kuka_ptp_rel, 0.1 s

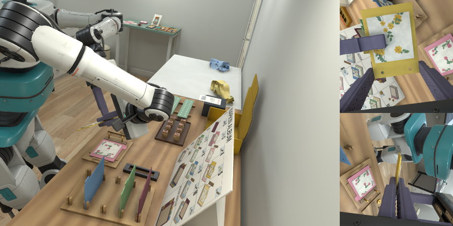R joints -55 133 24 79 -12 96 -42, 366 -278 204, -54 61 -58, -39 43 81, 4. L joints 95 -6 -89 98 65 -70 -29, 399 -220 196, 38 -44 -81, -54 61 -58, 92. Torso joints 355. Base. Camera 426 -960 620, 18 86 -47, 98 -12 14

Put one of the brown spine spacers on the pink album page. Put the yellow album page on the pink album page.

R: PTP_REL {A1 0.17, A2 -0.26, A3 -0.14, A4 0.20, A5 0.10, A6 -0.23, A7 0.24}
R: GRIP(34.0)
L: PTP_REL {A1 -0.01, A2 0.03, A3 -0.02, A4 0.08, A5 -0.08, A6 0.03, A7 0.03}
L: GRIP(85.6)
